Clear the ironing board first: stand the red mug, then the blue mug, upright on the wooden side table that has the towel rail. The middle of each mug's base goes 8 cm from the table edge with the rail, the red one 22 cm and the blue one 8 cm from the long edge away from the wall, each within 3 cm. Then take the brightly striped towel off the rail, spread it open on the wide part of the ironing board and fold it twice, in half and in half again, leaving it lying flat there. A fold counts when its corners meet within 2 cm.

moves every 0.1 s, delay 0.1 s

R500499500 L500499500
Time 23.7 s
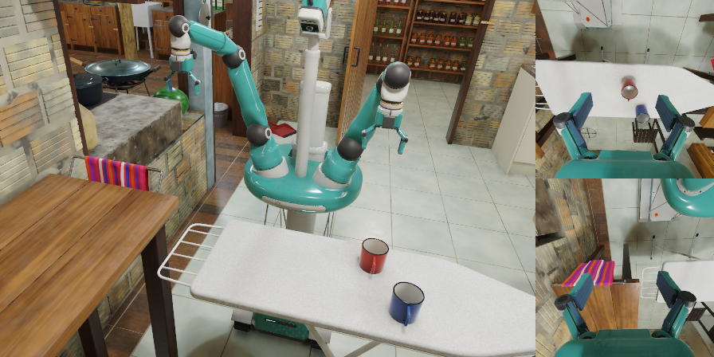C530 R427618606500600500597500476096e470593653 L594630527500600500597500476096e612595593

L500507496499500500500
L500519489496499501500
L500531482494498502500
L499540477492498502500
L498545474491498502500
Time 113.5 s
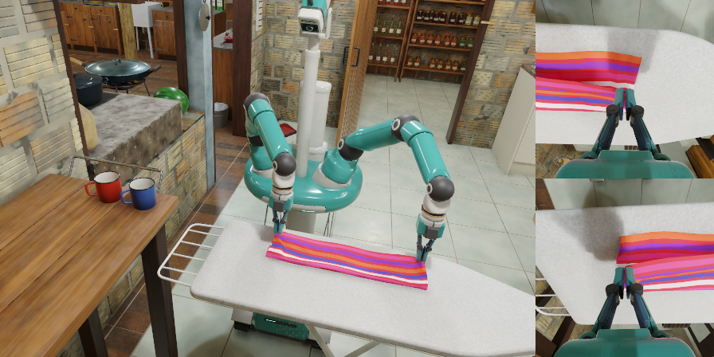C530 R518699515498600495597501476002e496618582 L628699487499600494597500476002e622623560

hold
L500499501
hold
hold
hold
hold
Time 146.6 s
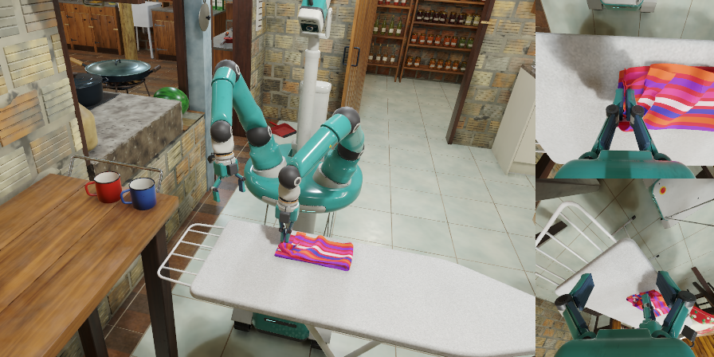C530 R475688543514598484576500565096e467600617 L524709516501600501597500476002e570619561

L500501504
hold
hold
hold
L500499500500500500515
hold
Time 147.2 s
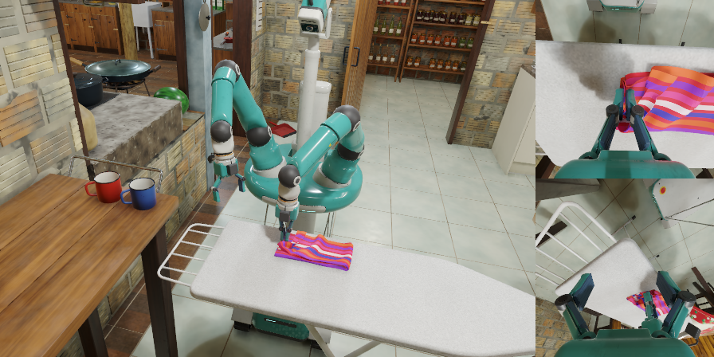C530 R475688543514598484576500565096e467600617 L524709517501600501597500476002e571619562

hold
hold
hold
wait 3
L501485501500500501500
L503472501500500502500
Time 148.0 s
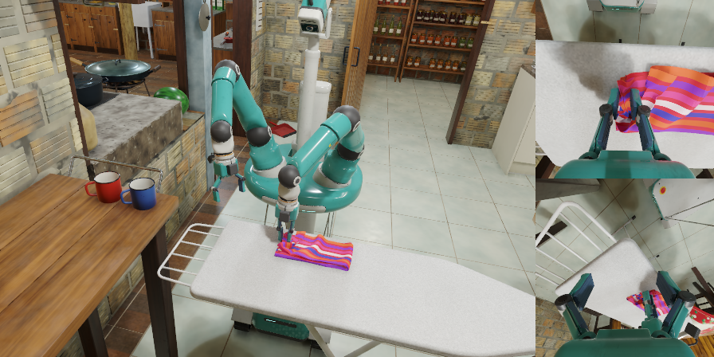C530 R475688543514598484576500565096e466600617 L524709517501600501597500476018e570619562

L512472502502500508500
L522482503504500514500
L527490502505500517500
L528495502505500518500
L526497503505500517500
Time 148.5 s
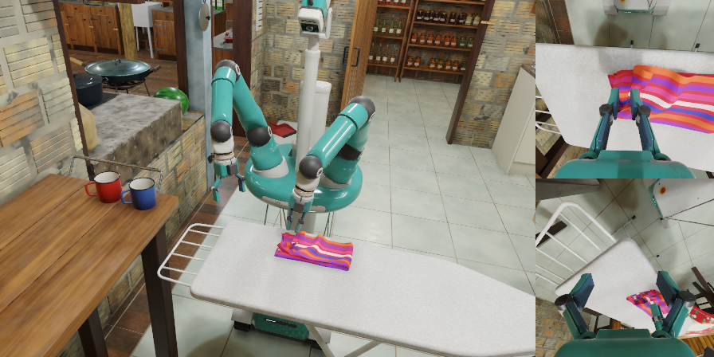C530 R476688543514598484576500565096e466600617 L532699518482598505595518476018e585611565

L524497503504500516500
L520497502503500513500
L516497501503500510500
L509498502502500506500
L503499501
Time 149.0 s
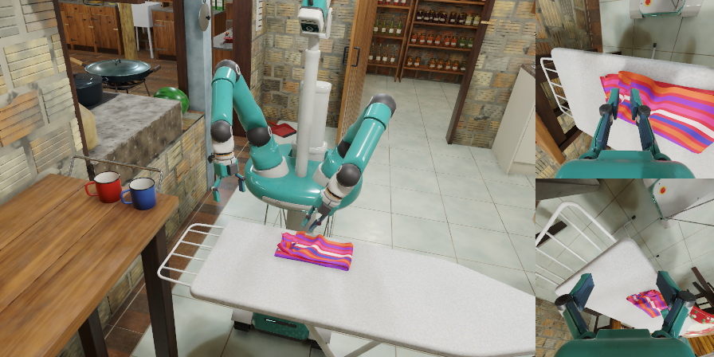C530 R476688543514598484576500565096e466600617 L544698520456589511587545478018e600609567

hold
hold
hold
L495503503500500500518
L491508505
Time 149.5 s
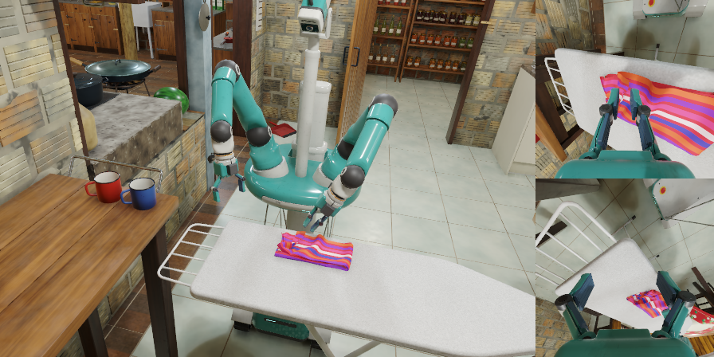C530 R476688543514598484576500565096e466600617 L545698520454588511586547479018e601609567

L490511505
L490512504
L492511504
L494509503
L497505501
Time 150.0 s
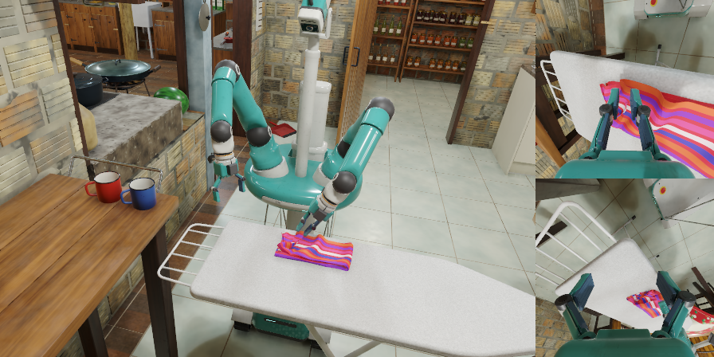C530 R475688543514598484576500565096e467600617 L539705522455588512586547479018e598611565

hold
hold
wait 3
L500499501500500500464
hold
hold
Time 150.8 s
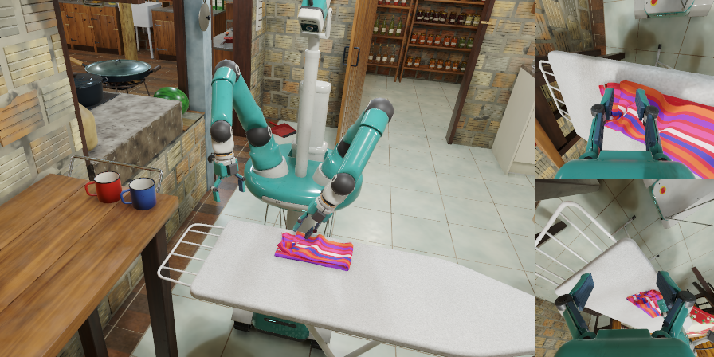C530 R475688543514598484576500565096e467600617 L539706522454588512586547479035e598612564

hold
hold
hold
hold
hold
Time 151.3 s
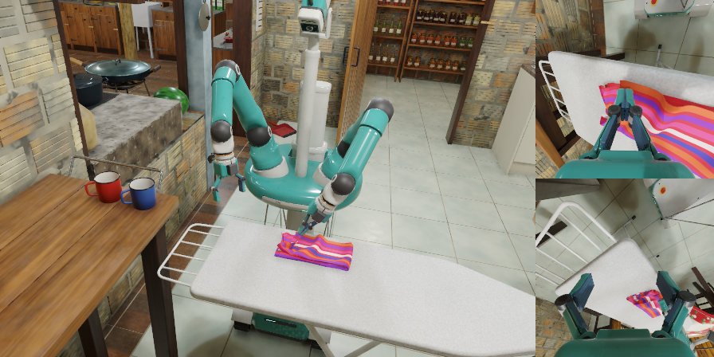C530 R475688543514598484576500565096e467600617 L539706522455588512586547479000e597612564

hold
L501493500499500495540
L501488500498500490540
L500486500497500487540
L499488500496500486540
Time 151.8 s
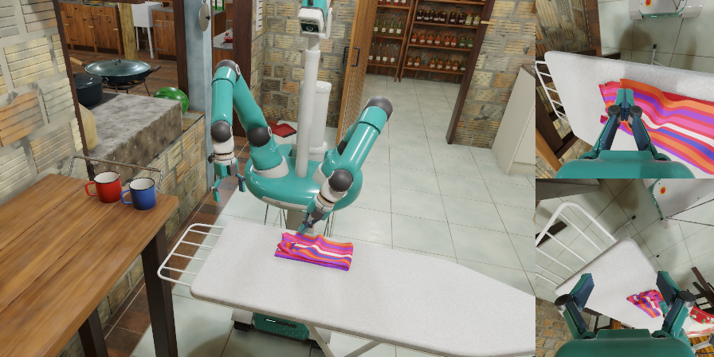C530 R476688543514598484576500565096e467600617 L539704522461592510589540478000e596610565

L498492499495500485540
L497497498496500485500
L496499497496500486500
L497499498496500487500
L498499499497500489500
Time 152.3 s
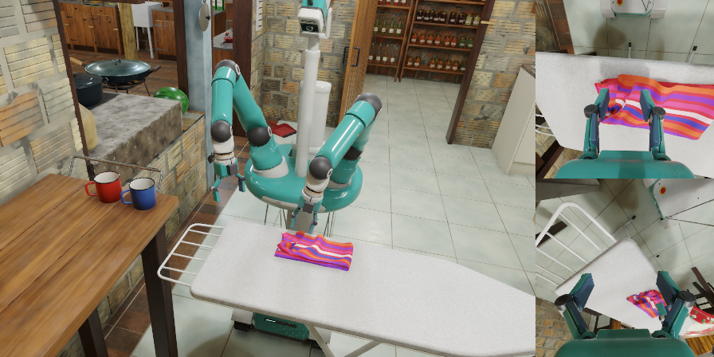C530 R475688543514598484576500565096e467600617 L538701521487599503596513476050e587609567

L498499500498500492500
L499499500499500495500
hold
hold
hold
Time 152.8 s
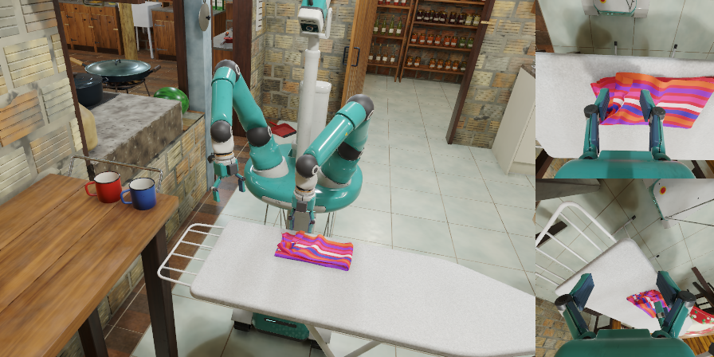C530 R475688543514598484576500565096e467600617 L537701520501600501597499476050e581610566

hold
L503503502502500508492
L506508503504500515500
L508510503504500517500
L506510503504500515500
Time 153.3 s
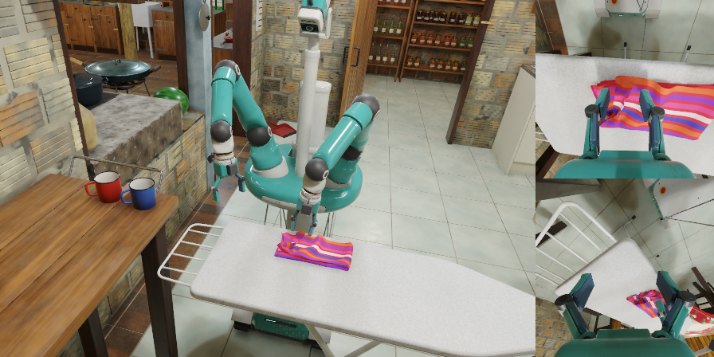C530 R476688543514598484576500565096e466600617 L539704521486599504596514476044e586610566

L501509503502500509500
L497507502
L497503502
hold
hold
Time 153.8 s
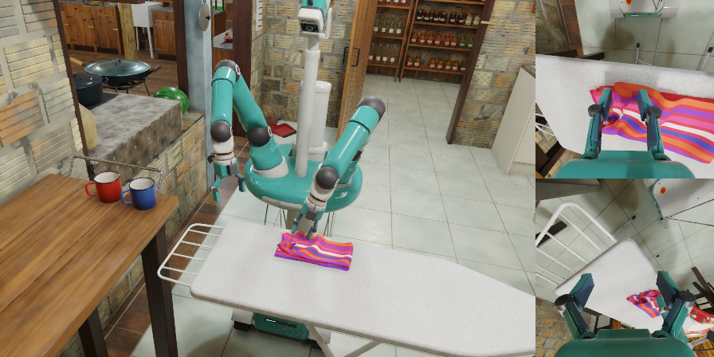C530 R475688543514598484576500565096e466600617 L539708522476597506594525476042e591611565

hold
L500499501500500500460
L499500501500500500460
L500500500500500500460
L500499500
hold
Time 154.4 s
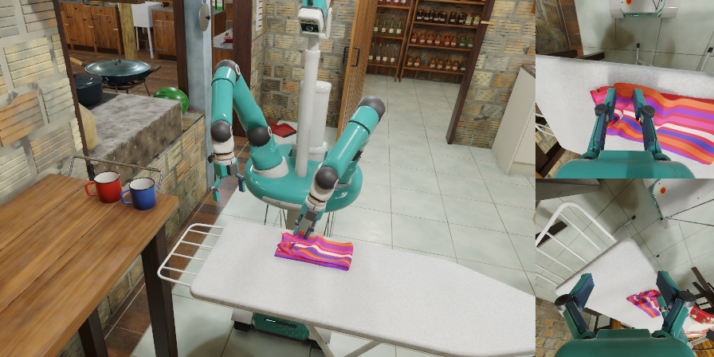C530 R475688543514598484576500565096e467600617 L539708522476597506594525476021e591611565

hold
hold
hold
hold
hold
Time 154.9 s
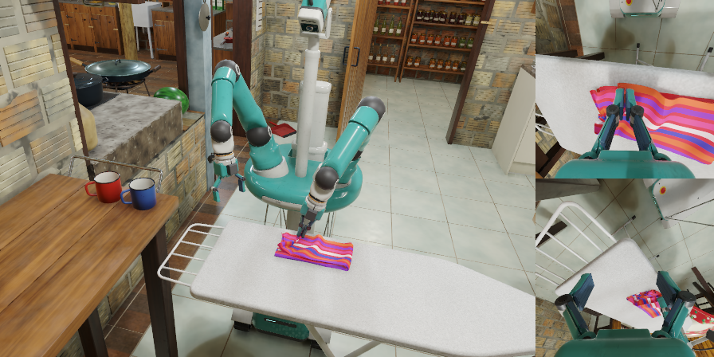C530 R475688543514598484576500565096e467600617 L539708522476597506594525477002e591611565

L498495501499500495500
L496492500497500490500
L493491500496500486500
L491492500496500484500
L490495500496500483500
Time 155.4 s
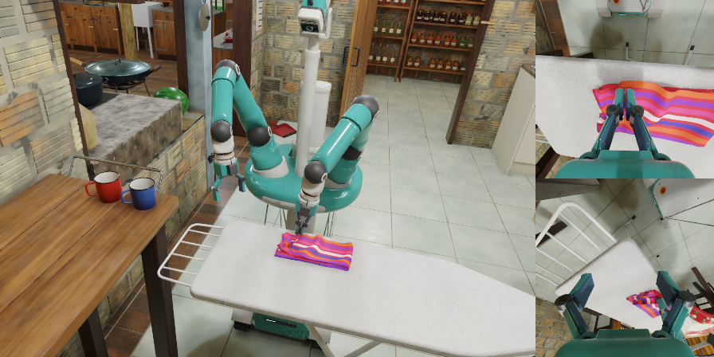C530 R475688543514598484576500565096e467600617 L536705522491600503597509476002e585611566

L489499500495500483500
L488502501495500485500
L489503501496500486500
L491503501497500489500
L493502500498500492500
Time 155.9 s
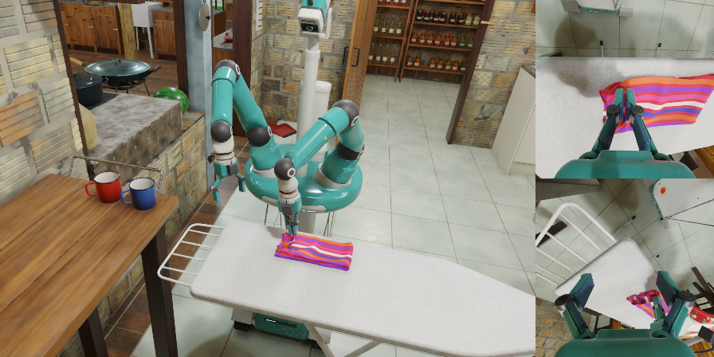C530 R475688543514598484576500565096e467600617 L530706522520598496595479476002e569615565

L497501500498500496500
hold
L500498501
hold
L500499501500500500514
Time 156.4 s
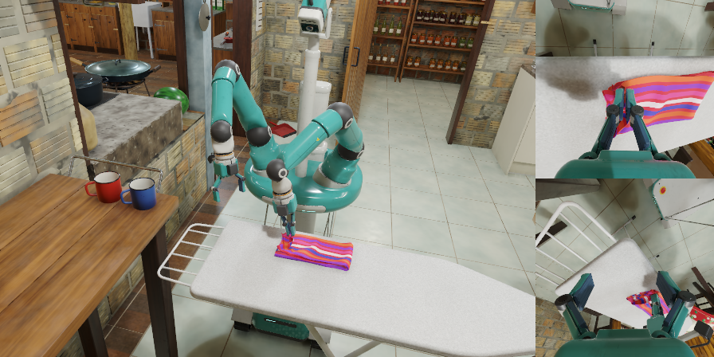C530 R476688543514598484576500565096e467600617 L529707521525597493594474477002e565618565

hold
hold
hold
hold
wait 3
L492498503
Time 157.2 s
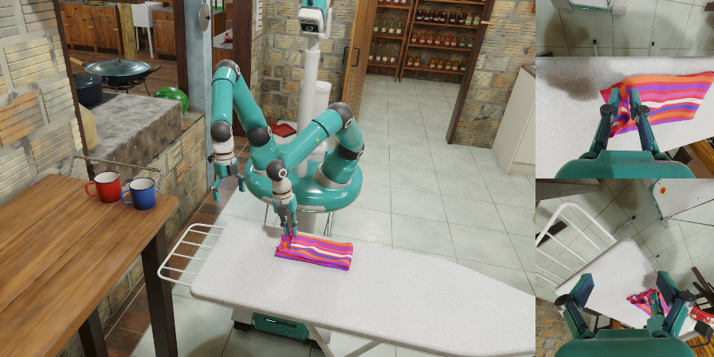C530 R475688543514598484576500565096e467600617 L529707522525597494594474477016e565618565

L484498505501500500500
L479495505501500501500
L480491504501501502500
L486483502501500505500
L492478500502500507500
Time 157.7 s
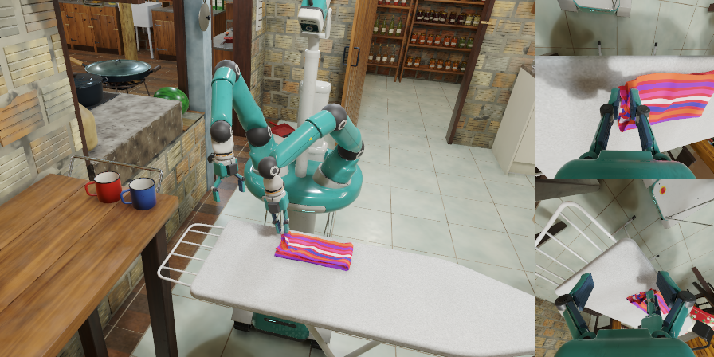C530 R475688543514598484576500565096e467600617 L521705523524597495594476476016e560619566

L497475496502500509500
L501476492502500509500
L505477488502500508500
L508480486502500508500
L508483487502500507500
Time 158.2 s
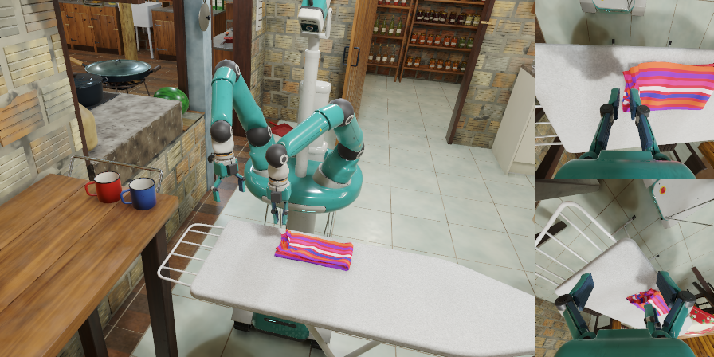C530 R475688543514598484576500565096e466600617 L520693520509600498597491476016e566615567

L507486489502500506500
L504492494
L502497499
hold
hold
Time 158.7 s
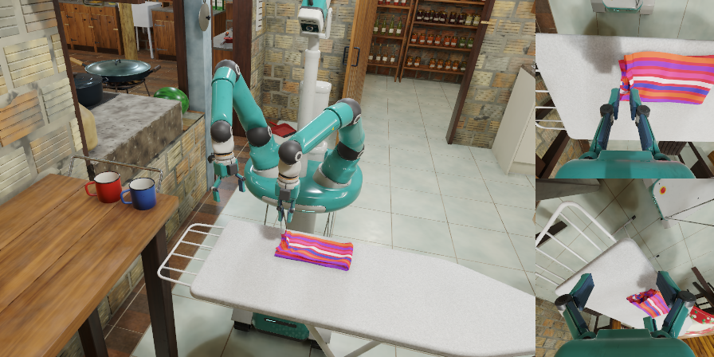C530 R475688543514598484576500565096e466600617 L523688515500600501597500475016e571614566

L507506496500500500484
L514515491
L517520487
L518521487
L517523488
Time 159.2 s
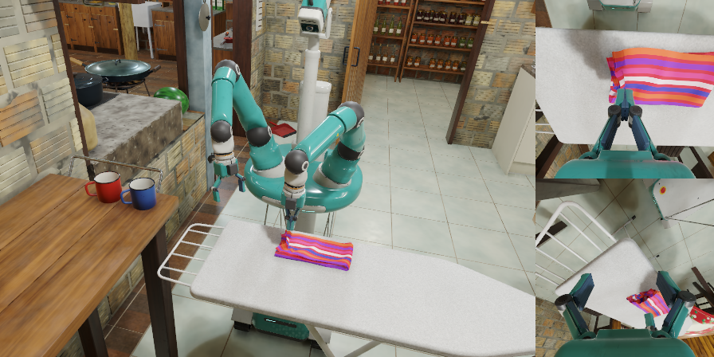C530 R475688543514598484576500565096e466600617 L529695511500600501597500475000e574616563

L512525490
L500523497
L487519503
L480510506
L479503507
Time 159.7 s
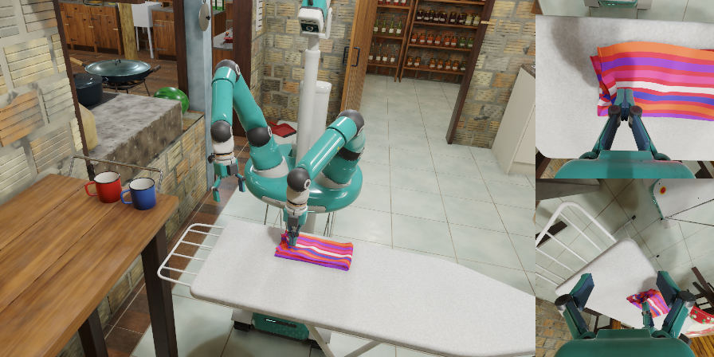C530 R475688543514598484576500565096e466600617 L529707508501600501597500475000e573621558

L484502505
L488502504
L493493504
L497484505
L498481512
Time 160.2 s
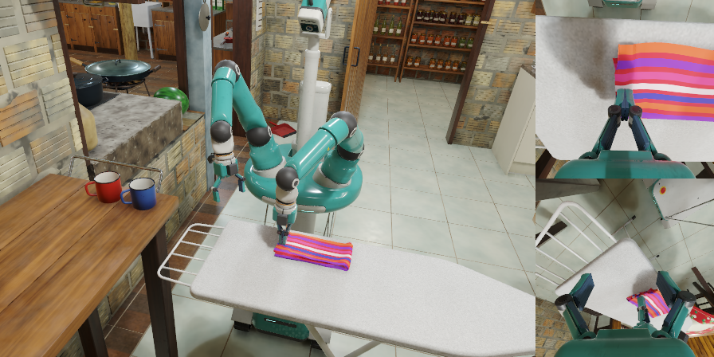C530 R475688543514598484576500565096e467600617 L522707511500600501597500475000e568623559

L496484519
L496491523
L496498523
L497500520
L497500516
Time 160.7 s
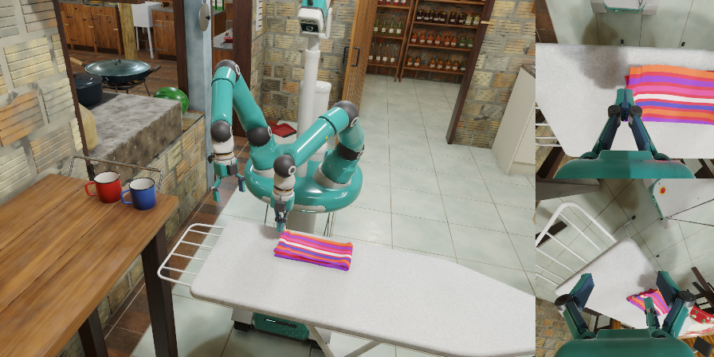C530 R475688543514598484576500565096e467600617 L520702521500600500597500475000e569616565

L498499509
hold
hold
hold
R508500497499496499460 L508490497
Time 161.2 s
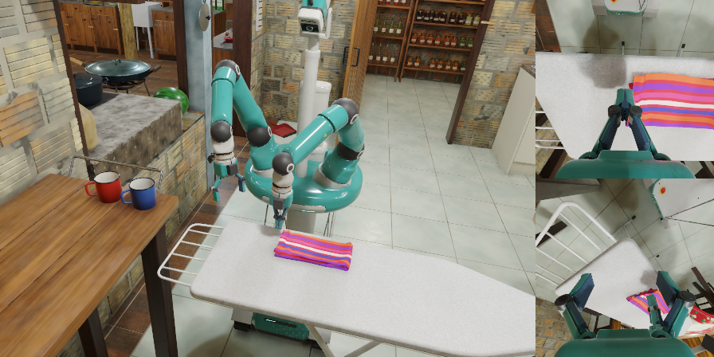C530 R475688543514598484576500565096e467600617 L519702524500600500597500475000e569614566

R517502493498492497460 L517480492
R525503490496488496460 L526476486
R529504488495486495500 L532477483
R532506488495485494460 L534481482
R533506487495485493460 L533486482
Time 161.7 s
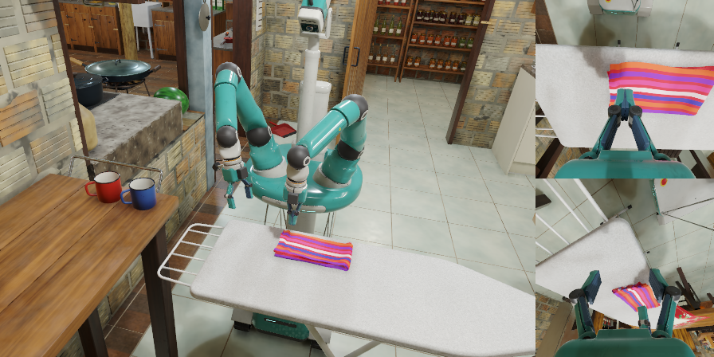C530 R487690539524596482561499579070e468601613 L531692518500600500597500475000e577611567

R535508487496485493460 L530490483
R536511486496485493460 L525491485
R536512487496486493465 L520493489
R533511488497488493500 L516495492
R529510490497490494500 L509496496
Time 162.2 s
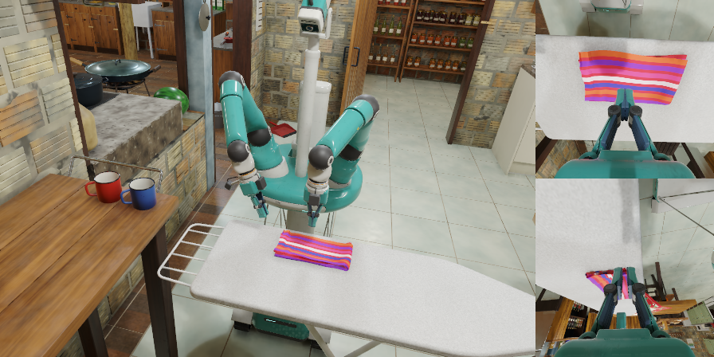C530 R507697531540590485537499593000e472606602 L545688510500600501597500475000e586610566

R525509492498492495500
R520507493498494496500
R515504495498495497500
R508501498
hold
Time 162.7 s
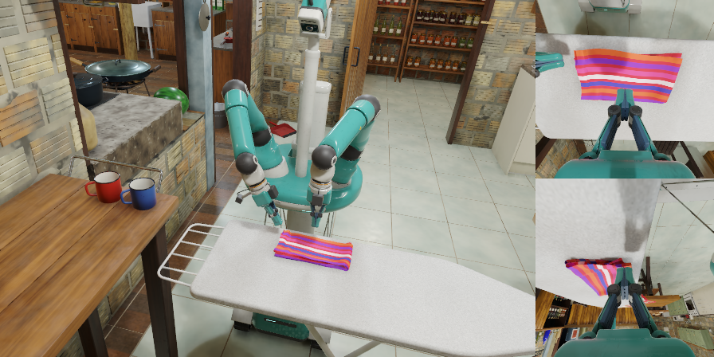C530 R518701527548587488525500597000e476611593 L547687509500600501597500475000e587610566

R500499501500500500500
hold
R500500500
R502505500
R504511500
R504515500
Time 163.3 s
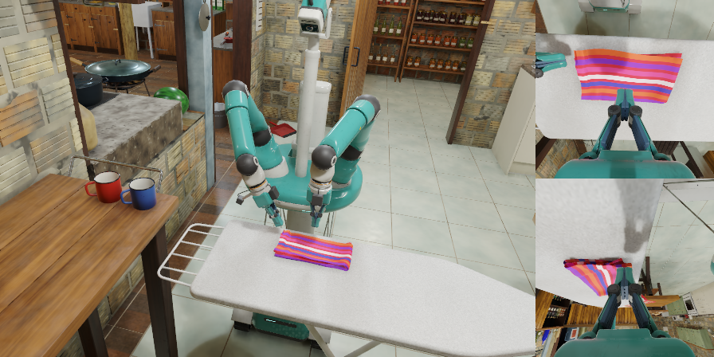C530 R518702527548587488525500597000e476611592 L547687509500600501597500475000e587610566

R504515499
R503511500
R503508500
R504504500
R506500499
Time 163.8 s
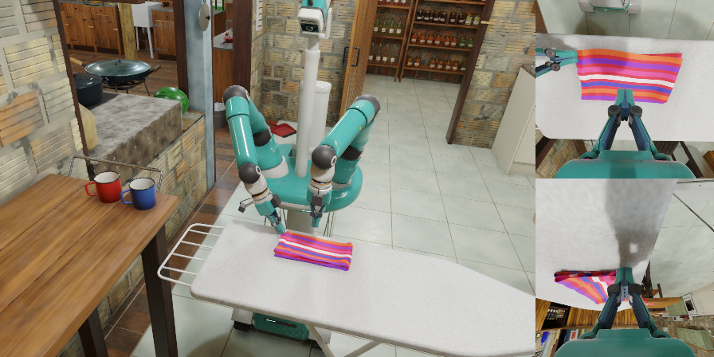C530 R520710527548587488524500597000e477615588 L547687509500600501597500475000e587610566

R507499499
R507499498
R507499499
R507499499
hold
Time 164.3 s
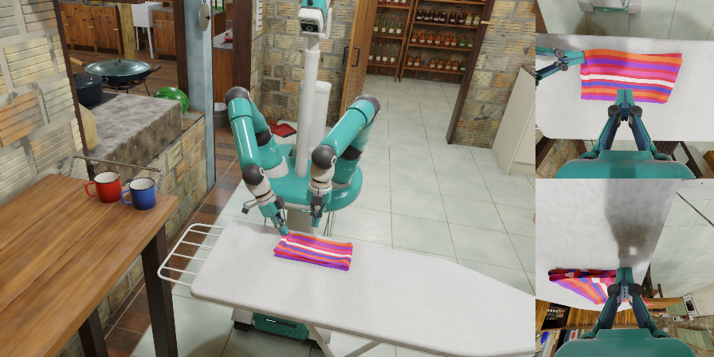C530 R524710526548587488525500597000e479615587 L547687509500600501597500475000e587610566

R501497500
R499492501
R497485501
R493481500
R488480500
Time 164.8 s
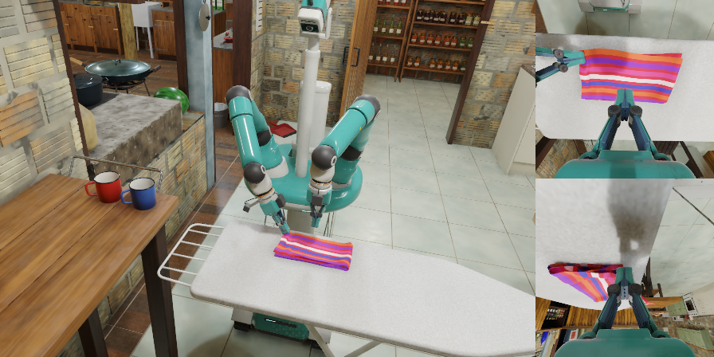C530 R524707526548587488525500597000e479614589 L547687509500600501597500475000e587610566

R486483499
R488487499
R494493500
hold
R500499501
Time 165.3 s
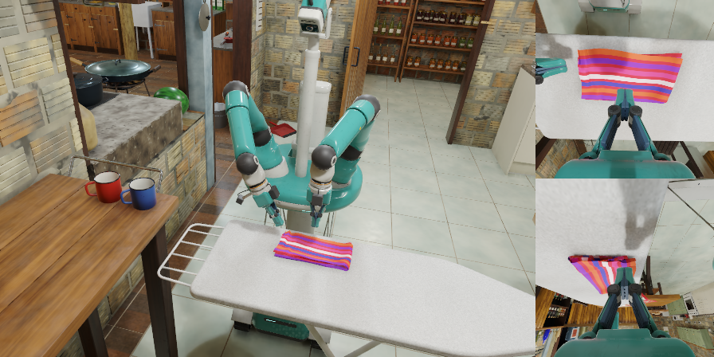C530 R518700525548587488525500597000e477611592 L547687509500600501597500475000e587610566

hold
R502499502500500501500
R509502509501500505500
R517505516503500509500
R521510519503500511500
R519515516503500510500
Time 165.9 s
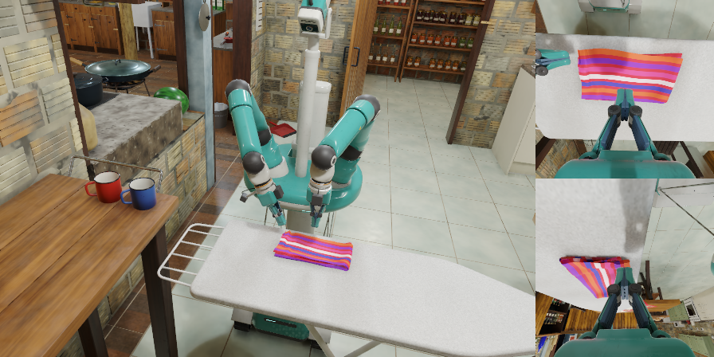C530 R522701529542590490525500597000e480610593 L547687509500600501597500475000e587610566

R511517506502500506500
R503516496
R499509491
R498502491
R499499495
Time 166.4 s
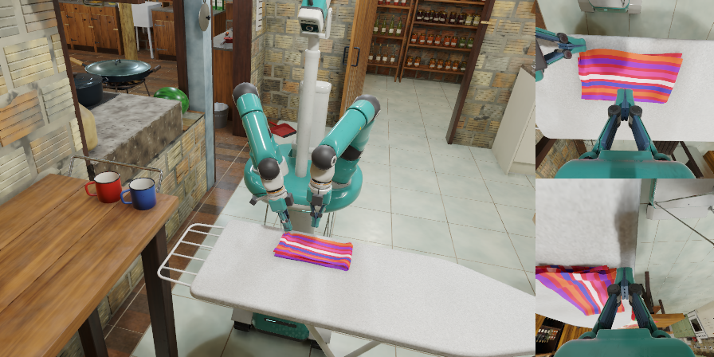C530 R527710530533594492525499597000e486612589 L547687509500600501597500475000e587610566

R499497499
R499492501
R499487503
R495482502499500498500
R489480500498500496500
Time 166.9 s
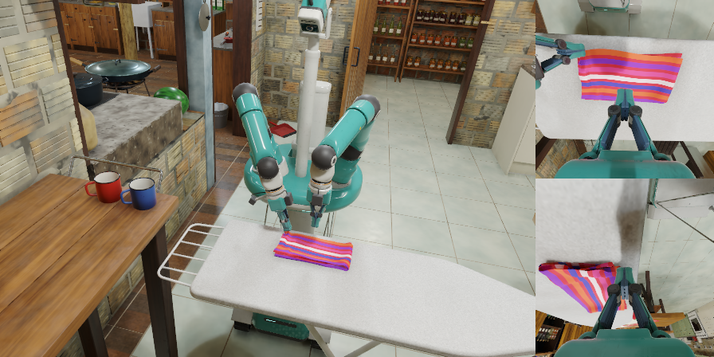C530 R526707529533594492525499597000e485612589 L547687509500600501597500475000e587610566

R484482497498500494500
R483486496499500494500
R485490495499500495500
R488492496499500496500
R494494498499500497500
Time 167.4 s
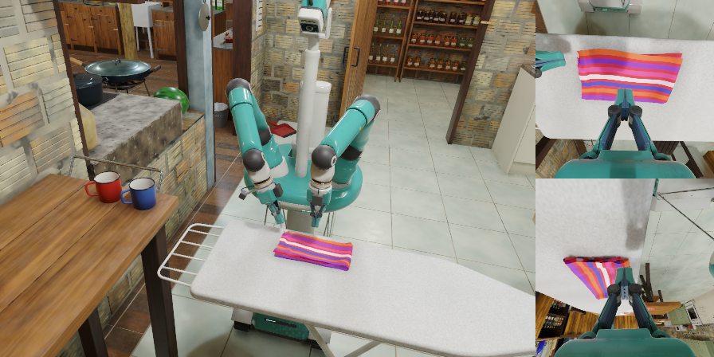C530 R519699527542590490525500597000e479610593 L547687509500600501597500475000e587610566

R498497500
hold
hold
R492492506501504502540 L511492503500500500540
R483483513502508504540 L523485505500500500540
